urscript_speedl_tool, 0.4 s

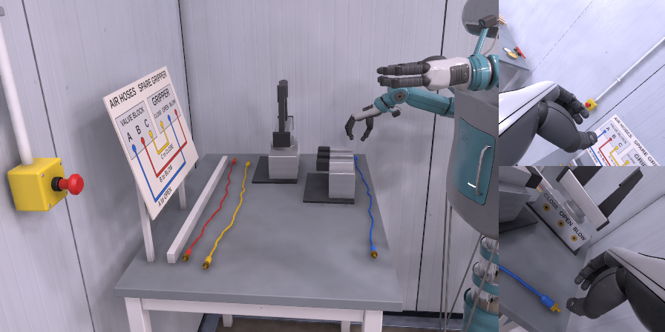R 388 548 1675, -15 98 15, -97 -17 18, 26, tips 15 26 124, 21 67 126, 4 67 125. L 255 157 864, -80 6 59, 59 -4 80, 26, tips 15 -26 124, 21 -67 125, 4 -67 125. Base. Camera 1520, -2 36 93, 100 5 0

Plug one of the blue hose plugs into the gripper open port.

speedl(in_tool([0.026, -0.009, 0.093, 0.33, 0.14, -0.10]), a=5) # right
rq_move(159) # right
set_thumb([0.000, -0.013, 0.001]) # right
set_index([0.000, 0.013, 0.000]) # right
set_middle([0.000, 0.012, 0.000]) # right
speedl(in_tool([0.000, 0.000, 0.000, 0.00, 0.00, 0.00]), a=5) # left
rq_move(187) # left
set_thumb([0.000, 0.000, 0.000]) # left
set_index([0.000, 0.000, 0.000]) # left
set_middle([0.000, 0.000, 0.000]) # left
set_base([0.000, 0.000, 0.000])
